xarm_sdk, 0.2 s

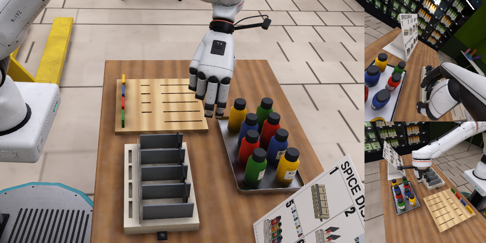R 672 -21 1008, -2 -3 -100, -21 -98 3, 43, tips 22 34 176, 34 98 178, 9 99 178, -14 57 94, -31 55 85. Base. Camera 534 -839 1644, 5 76 -65, 100 -1 6
arm.set_servo_cartesian([672.4, -21.1, 1007.6, 178.3, 0.7, -12.4])
arm.set_gripper_position(270)
arm.move_thumb(21.5, 33.9, 176.3)
arm.move_index(34.0, 98.3, 178.2)
arm.move_middle(8.7, 98.7, 177.9)
arm.move_ring(-14.1, 57.1, 93.9)
arm.move_little(-30.6, 55.3, 84.7)
base.move(0.0, 0.0, 0.0)

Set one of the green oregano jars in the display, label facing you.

arm.set_servo_cartesian([687.8, -11.0, 1007.1, 178.6, 0.4, -3.4])
arm.set_gripper_position(271)
arm.move_thumb(21.7, 33.8, 176.3)
arm.move_index(34.0, 98.4, 178.2)
arm.move_middle(8.7, 98.8, 177.8)
arm.move_little(-30.4, 55.2, 84.7)
